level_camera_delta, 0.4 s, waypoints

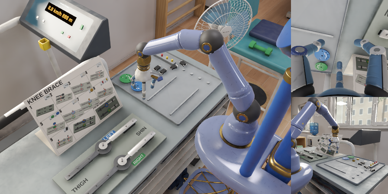R 1 1031 1047, 0 100 0, -86 0 -52, 85, tips 0 -50 146, 44 25 147, -44 25 146. Base. Camera 1138, 1 72 69, 100 -1 0

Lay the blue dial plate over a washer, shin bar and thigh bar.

R483514559500454501504t500497500i502501500m498501500 B500500500
